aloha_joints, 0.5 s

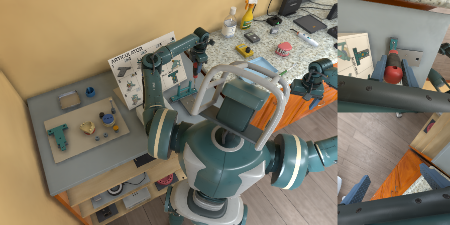R joints -23 128 32 114 -56 80 -141, 383 -290 288, 0 0 -100, 0 100 0, 110. L joints 98 25 -97 63 -82 90 -16, 588 176 196, 0 0 -100, -80 -60 0, 31. Torso joints 465. Base. Camera -407 80 1119, 58 15 -80, 25 -97 1
[1.716, 0.437, -1.696, 1.093, -1.425, 1.570, -0.279, 0.28, -0.398, 2.242, 0.565, 1.992, -0.981, 1.389, -2.454, 1.00, 0.465, 0.000, 0.000, 0.000]

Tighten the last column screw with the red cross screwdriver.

[1.692, 0.441, -1.669, 1.099, -1.453, 1.573, -0.948, 0.20, -0.401, 2.245, 0.566, 1.988, -0.979, 1.389, -2.456, 1.00, 0.465, 0.000, 0.000, 0.000]
